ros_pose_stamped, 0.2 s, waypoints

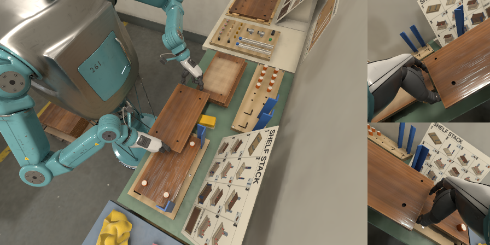R 395 -147 111, 1 23 -97, 100 -1 0, 46, tips 14 5 125, 15 89 125, 6 44 74. L 396 164 112, 0 -23 -97, -100 -1 0, 46, tips 13 -5 124, 15 -89 125, 6 -43 74. Base. Camera 633 -311 808, -25 38 -89, 90 43 -6
right_pose: {position: {x: 0.3948, y: -0.1472, z: 0.1113}, orientation: {x: -0.705, y: -0.700, z: -0.085, w: 0.081}}
right_gripper: {position: 0.0464}
right_thumb: {thumb_x: 0.0137, thumb_y: 0.0051, thumb_z: 0.1245}
right_index: {index_x: 0.0152, index_y: 0.0894, index_z: 0.1250}
right_middle: {middle_x: 0.0059, middle_y: 0.0435, middle_z: 0.0740}
left_pose: {position: {x: 0.3965, y: 0.1645, z: 0.1122}, orientation: {x: 0.704, y: -0.701, z: 0.084, w: 0.082}}
left_gripper: {position: 0.0463}
left_thumb: {thumb_x: 0.0131, thumb_y: -0.0051, thumb_z: 0.1241}
left_index: {index_x: 0.0152, index_y: -0.0893, index_z: 0.1251}
left_middle: {middle_x: 0.0061, middle_y: -0.0434, middle_z: 0.0741}
base: {forward: 0.0000, left: 0.0000, turn_left: 0.000}

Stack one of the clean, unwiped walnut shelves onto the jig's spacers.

right_pose: {position: {x: 0.3939, y: -0.1424, z: 0.1133}, orientation: {x: -0.700, y: -0.704, z: -0.091, w: 0.085}}
right_gripper: {position: 0.0443}
right_thumb: {thumb_x: 0.0185, thumb_y: 0.0065, thumb_z: 0.1240}
right_index: {index_x: 0.0188, index_y: 0.0872, index_z: 0.1255}
right_middle: {middle_x: 0.0059, middle_y: 0.0435, middle_z: 0.0738}
left_pose: {position: {x: 0.3954, y: 0.1572, z: 0.1147}, orientation: {x: 0.699, y: -0.704, z: 0.088, w: 0.086}}
left_gripper: {position: 0.0446}
left_thumb: {thumb_x: 0.0192, thumb_y: -0.0068, thumb_z: 0.1240}
left_index: {index_x: 0.0190, index_y: -0.0879, index_z: 0.1257}
left_middle: {middle_x: 0.0061, middle_y: -0.0435, middle_z: 0.0738}
base: {forward: 0.0000, left: -0.0522, turn_left: 0.001}
